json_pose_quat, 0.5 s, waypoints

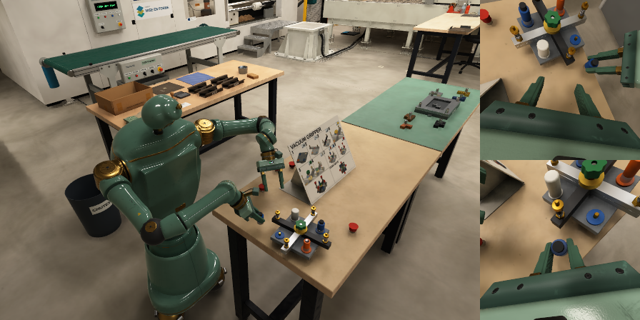R 546 131 78, 36 52 -78, 82 -57 0, 27. L 519 253 147, 47 -31 -82, -55 -83 0, 60. Base. Camera 1145 -553 953, -60 59 -55, 72 69 -5
{"right": {"position": [0.546, 0.131, 0.078], "rotation": [0.154, -0.835, -0.436, -0.297], "gripper": 0.027}, "left": {"position": [0.519, 0.253, 0.147], "rotation": [0.086, 0.914, -0.274, 0.285], "gripper": 0.060}, "base": [0.000, 0.000, 0.000]}

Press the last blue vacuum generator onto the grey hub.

{"right": {"position": [0.618, 0.101, 0.107], "rotation": [0.130, -0.869, -0.362, -0.310], "gripper": 0.000}}
